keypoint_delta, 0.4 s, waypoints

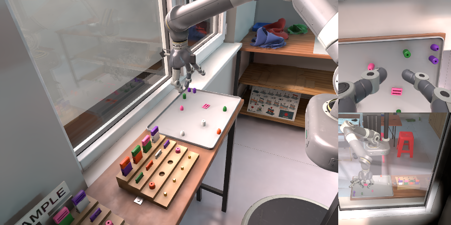R 27 460 884, 3 100 3, 59 -5 81, 25, tips 0 -25 176, 30 124 157, 0 23 178, -30 123 159. Camera 552, -5 56 83, 100 8 0

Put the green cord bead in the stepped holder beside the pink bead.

R502530538496501499502500506t500500500i500500500m500500500r500503498
